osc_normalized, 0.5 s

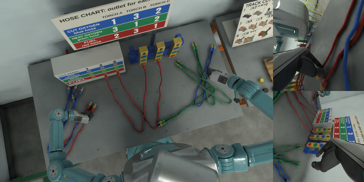R 448 -391 253, 57 -30 -77, 46 89 0, 10, tips 15 29 124, 15 65 125, 7 44 74. L 435 327 21, 36 -41 -84, 71 71 -4, 0, tips 15 -37 125, 16 -54 126, 6 -44 66. Base. Camera 264 85 1274, 18 -5 -98, -26 -96 0

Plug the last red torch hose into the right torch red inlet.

[0.000, 0.000, 0.000, 0.000, 0.000, 0.000, 0.79, 0.000, 0.000, 0.000, 0.000, 0.000, 0.000, 0.000, 0.000, 0.000, 0.148, -0.455, 0.311, 0.024, -0.006, 0.126, 0.99, -0.014, 0.089, 0.054, -0.021, -0.085, 0.061, 0.000, -0.007, -0.014, 0.000, 0.000, 0.000]
